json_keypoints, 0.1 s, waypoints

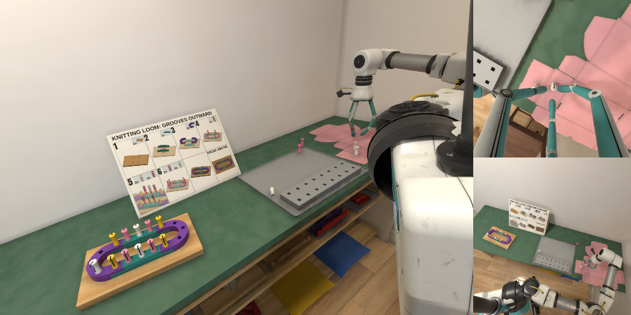R 179 -731 893, 0 1 -100, -42 -91 -1, 27, tips 0 -20 200, 18 10 200, -17 10 200. Base. Camera 159 288 1271, 48 -76 -44, -87 -49 -11
{"arm": {"points": [178.6, -732.2, 1012.8, 188.6, -709.7, 893.0, 168.7, -751.9, 892.5], "thumb": [0.0, -19.5, 199.8], "index": [17.6, 9.5, 199.9], "middle": [-17.0, 9.9, 199.8]}, "base": [0.0, 0.0, 0.000]}

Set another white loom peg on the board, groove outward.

{"arm": {"points": [177.1, -735.3, 992.2, 186.7, -713.9, 872.2, 167.1, -755.9, 872.1], "thumb": [0.0, -19.6, 199.8], "index": [17.7, 9.5, 199.8], "middle": [-16.7, 9.3, 200.0]}, "base": [0.1, 0.2, 0.000]}
